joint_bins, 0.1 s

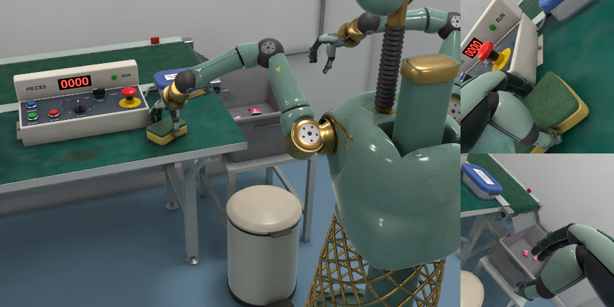R joints 142 26 79 109 95 63 -102, 384 8 895, 13 21 -97, 96 23 18, 43, tips 13 11 105, 18 66 106, 3 67 105. L joints 131 0 -71 100 -92 52 106, 377 449 773, -1 0 -100, -87 -50 0, 53, tips 13 -8 105, 18 -72 106, 4 -75 105. Torso joints 430. Camera -1013 708 1602, 80 -25 -54, -30 -95 -1

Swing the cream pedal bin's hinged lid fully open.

119 136 122 142 101 112 141 90 128 130 128 128 125 128 128 125 128 131 127 123 124 121 133 135 2 128 124 126 128 132 127 128 131 128 128
